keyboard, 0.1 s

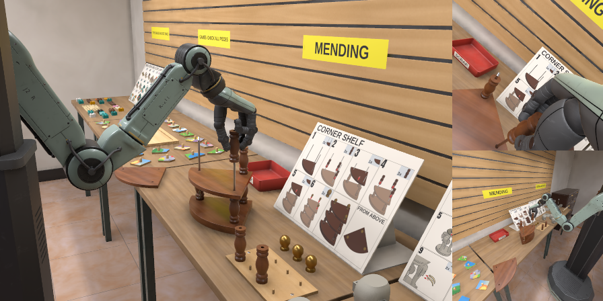R 20 320 1133, 1 100 0, 87 -1 50, 20, tips 19 36 148, 30 75 150, 8 76 150, -13 49 75. Base. Camera 576, 0 29 96, 100 0 0

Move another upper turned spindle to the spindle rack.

> r9 x15 thumb 0 1 1 index 0 -1 -1
